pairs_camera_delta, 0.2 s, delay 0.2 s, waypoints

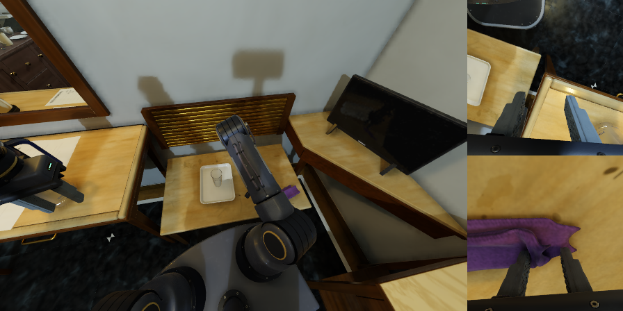R 135 194 950, 12 41 90, -88 -37 29, 35. L -382 104 349, 0 62 79, -91 33 -26, 46. Base. Head -25 52. Camera 1362, 0 -61 -79

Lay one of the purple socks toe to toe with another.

R: position x=-28 y=-19 z=-3 rotation rx=+0.0 ry=+0.0 rz=+0.1 | L: position x=+0 y=+0 z=+0 rotation rx=+0.2 ry=+0.2 rz=-0.1 | base forward=+0 left=+0 turn_left=+0.1
